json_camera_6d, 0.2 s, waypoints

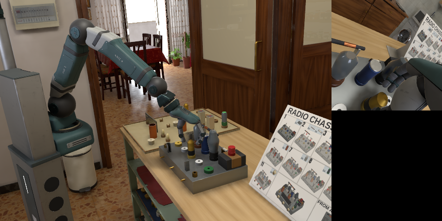R 95 110 1156, 8 94 32, 93 5 -37, 43, tips 15 18 124, 21 76 125, 4 76 125. Base. Camera 1422, -8 -94 -32
{"arm": {"position": [0.095, 0.110, 1.156], "rotation": [0.369, -0.325, 0.871, 0.926, 0.049, -0.374], "gripper": 0.043, "thumb": [0.015, 0.018, 0.124], "index": [0.021, 0.076, 0.125], "middle": [0.004, 0.076, 0.125]}, "base": [0.000, 0.000, 0.000]}

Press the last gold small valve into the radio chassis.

{"arm": {"position": [0.091, 0.079, 1.147], "rotation": [0.367, -0.327, 0.871, 0.927, 0.049, -0.373], "gripper": 0.043, "thumb": [0.015, 0.017, 0.124], "index": [0.021, 0.076, 0.125], "middle": [0.004, 0.076, 0.125]}, "base": [0.000, 0.000, 0.000]}
